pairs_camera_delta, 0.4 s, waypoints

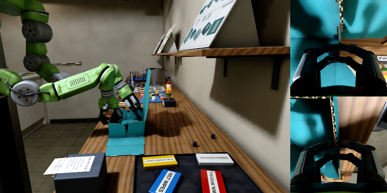R -165 131 941, 4 91 42, -100 5 -2, 0, tips 18 -8 128, 18 7 127, -18 7 127, -18 -8 129. L -41 71 1074, 56 81 19, -3 -21 98, 0, tips 18 8 130, 18 -6 131, -18 -6 130, -18 5 130. Base. Camera 361, -3 -98 -21

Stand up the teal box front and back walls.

R: position x=-2 y=+13 z=+2 rotation rx=-0.4 ry=+0.1 rz=+0.6 thumb thumb_x=+0 thumb_y=+10 thumb_z=-7 index index_x=+0 index_y=-20 index_z=-11 middle middle_x=+0 middle_y=-19 middle_z=-11 ring ring_x=+0 ring_y=+21 ring_z=-15 | L: position x=-5 y=+8 z=+3 rotation rx=+0.0 ry=-0.9 rz=+2.7 thumb thumb_x=+0 thumb_y=-12 thumb_z=-8 index index_x=+0 index_y=+21 index_z=-16 middle middle_x=+0 middle_y=+21 middle_z=-15 ring ring_x=+0 ring_y=-20 ring_z=-15 | base forward=+0 left=+0 turn_left=+0.0
